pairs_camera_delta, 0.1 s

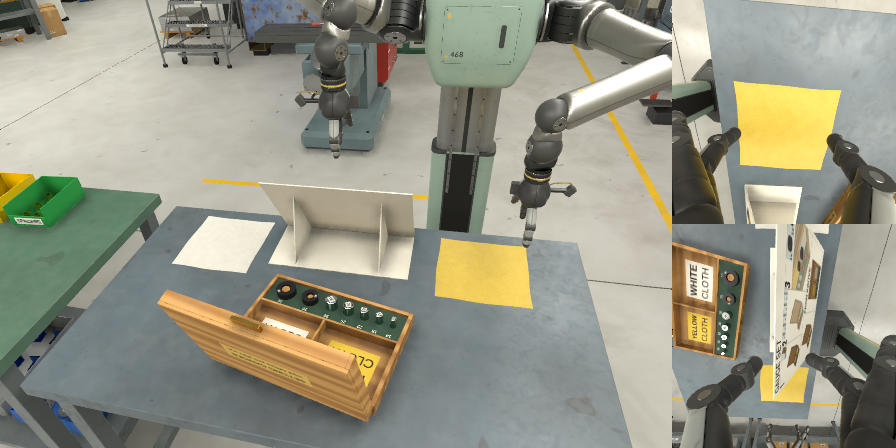R 4 -199 1144, 6 79 60, 11 -61 79, 49, tips 0 -34 145, 23 102 129, 0 33 147, -23 102 129. L 493 7 1186, 6 80 60, -24 60 -76, 99, tips 0 60 145, 23 -102 129, 0 -57 147, -23 -103 129. Base. Camera 919, -7 -79 -61

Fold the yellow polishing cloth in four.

R: position x=-5 y=+4 z=+0 rotation rx=+0.1 ry=+0.2 rz=-0.3 grip=+1 thumb thumb_x=+0 thumb_y=+0 thumb_z=+0 index index_x=+0 index_y=+0 index_z=+0 middle middle_x=+0 middle_y=+0 middle_z=+0 ring ring_x=+0 ring_y=+0 ring_z=+0 | L: position x=-4 y=+3 z=-1 rotation rx=+0.2 ry=+0.2 rz=-0.3 grip=+1 thumb thumb_x=+0 thumb_y=+0 thumb_z=+0 index index_x=+0 index_y=+0 index_z=+0 middle middle_x=+0 middle_y=+0 middle_z=+0 ring ring_x=+0 ring_y=+0 ring_z=+0 | base forward=+1 left=+0 turn_left=+0.0
